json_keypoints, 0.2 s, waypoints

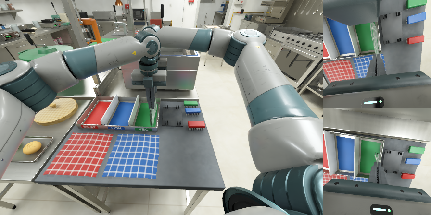R 665 -243 168, -1 0 -100, -47 -88 0, 2. L 548 -181 170, 0 0 -100, -47 -88 0, 3. Base. Camera 133 -38 541, 68 -32 -66, -42 -91 0
{"right": {"points": [666.2, -243.5, 288.2, 669.8, -233.2, 168.2, 659.3, -252.8, 168.2]}, "left": {"points": [548.0, -180.6, 289.9, 542.2, -191.0, 170.0, 552.9, -171.1, 169.9]}, "base": [0.0, 0.0, 0.000]}

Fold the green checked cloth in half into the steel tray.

{"right": {"points": [708.9, -227.8, 283.3, 713.5, -218.7, 163.3, 704.0, -236.3, 163.3]}, "left": {"points": [590.1, -165.1, 285.2, 584.7, -176.9, 165.2, 596.7, -154.5, 165.2]}, "base": [0.3, 0.0, 0.000]}
